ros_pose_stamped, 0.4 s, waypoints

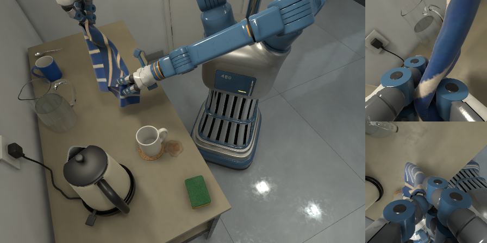R 437 -468 1189, 0 0 -100, -99 15 0, 0, tips 0 -3 115, 21 5 118, -20 7 119. L 521 -326 1018, 34 -84 -42, -87 -12 -47, 0, tips 0 4 116, 20 -5 118, -20 -3 117. Camera 951 52 1584, -51 -22 -83, -33 94 -4
right_pose: {position: {x: 0.4374, y: -0.4681, z: 1.1893}, orientation: {x: 0.654, y: -0.757, z: 0.001, w: 0.000}}
right_gripper: {position: 0.0000}
right_thumb: {thumb_x: 0.0000, thumb_y: -0.0026, thumb_z: 0.1148}
right_index: {index_x: 0.0210, index_y: 0.0051, index_z: 0.1180}
right_middle: {middle_x: -0.0200, middle_y: 0.0067, middle_z: 0.1189}
left_pose: {position: {x: 0.5213, y: -0.3262, z: 1.0185}, orientation: {x: 0.547, y: -0.640, z: 0.513, w: 0.170}}
left_gripper: {position: 0.0000}
left_thumb: {thumb_x: 0.0000, thumb_y: 0.0036, thumb_z: 0.1157}
left_index: {index_x: 0.0198, index_y: -0.0052, index_z: 0.1182}
left_middle: {middle_x: -0.0203, middle_y: -0.0032, middle_z: 0.1171}

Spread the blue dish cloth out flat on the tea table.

right_pose: {position: {x: 0.4188, y: -0.5273, z: 1.1583}, orientation: {x: 0.602, y: -0.799, z: -0.001, w: 0.000}}
right_thumb: {thumb_x: 0.0000, thumb_y: 0.0022, thumb_z: 0.1116}
right_index: {index_x: 0.0151, index_y: 0.0019, index_z: 0.1169}
right_middle: {middle_x: -0.0151, middle_y: 0.0016, middle_z: 0.1168}
left_pose: {position: {x: 0.5276, y: -0.3583, z: 1.0472}, orientation: {x: 0.489, y: -0.717, z: 0.491, w: 0.077}}
left_thumb: {thumb_x: 0.0000, thumb_y: -0.0079, thumb_z: 0.1062}
left_index: {index_x: 0.0151, index_y: 0.0062, index_z: 0.1115}
left_middle: {middle_x: -0.0154, middle_y: 0.0048, middle_z: 0.1127}
